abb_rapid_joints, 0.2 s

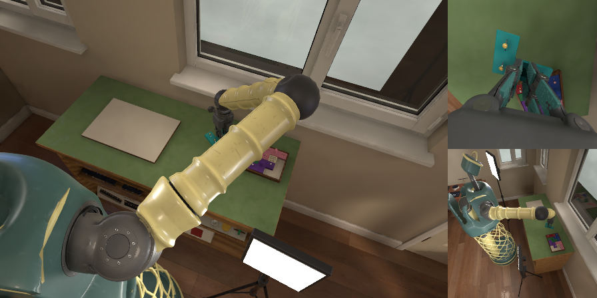R joints 111 42 31 97 -75 -45 0, 741 -356 126, 0 0 -100, 66 -75 0, 12. Torso joints 832. Base. Camera -85 -411 1200, 57 3 -82, 13 -99 6
MoveAbsJ [110.6,41.7,30.9,96.8,-75.1,-44.8,-0.4], vmax, fine, tool0;
g_MoveTo 11.8;
Set_torso [832.4];
Set_base [0.0,0.0,0.0];

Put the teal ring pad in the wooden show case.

MoveAbsJ [111.8,46.7,29.5,96.8,-75.7,-45.5,-11.0], vmax, fine, tool0;
g_MoveTo 0.0;
